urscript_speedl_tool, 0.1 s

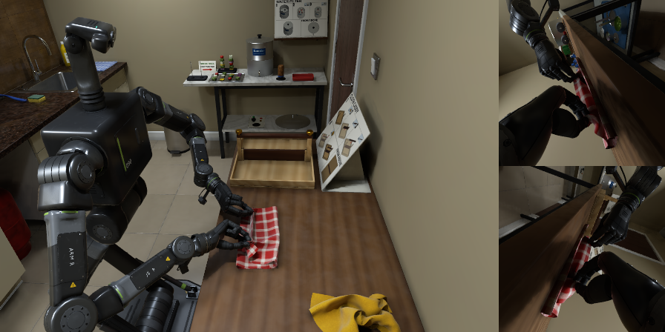R -44 784 782, 94 35 -3, 5 -5 100, 0, tips 16 42 123, 24 55 125, 7 54 124, -10 43 56, -22 42 51. L -37 784 940, 93 35 -10, 8 7 99, 0, tips 16 -41 123, 23 -55 125, 7 -55 125, -10 -43 56, -22 -42 51. Base. Camera 833, -2 54 84, 100 4 0

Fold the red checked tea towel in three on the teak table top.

speedl(in_tool([-0.002, -0.005, -0.007, -0.01, -0.07, -0.01]), a=5) # right
rq_move(255) # right
set_thumb([0.000, 0.000, 0.000]) # right
set_index([0.000, 0.000, 0.000]) # right
set_middle([0.000, 0.000, 0.000]) # right
set_ring([0.000, 0.000, 0.000]) # right
set_little([0.000, 0.000, 0.000]) # right
speedl(in_tool([0.001, 0.003, -0.006, -0.01, -0.09, -0.02]), a=5) # left
rq_move(254) # left
set_thumb([0.000, 0.000, 0.000]) # left
set_index([0.000, 0.000, 0.000]) # left
set_middle([0.000, 0.000, 0.000]) # left
set_ring([0.000, 0.000, 0.000]) # left
set_little([0.000, 0.000, 0.000]) # left
set_base([0.000, 0.000, 0.00])
